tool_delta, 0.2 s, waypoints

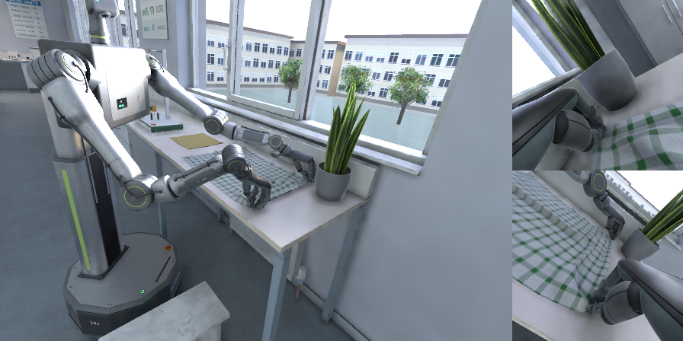R 31 512 826, 1 100 1, 76 -2 65, 0, tips 15 49 148, 26 60 149, 5 65 148, -15 57 145, -33 60 130. L 307 513 1093, 41 89 -19, -81 45 38, 0, tips 19 -57 146, 27 -64 150, 6 -58 149, -15 -57 145, -33 -60 130. Camera 1380, 4 41 91, 100 -9 0

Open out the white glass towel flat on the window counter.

R496497470500500500500t508540479i496475488m500491496r500500500l500500500 L500503503500500501500t504468482i496522490m500510495r500500500l500500500
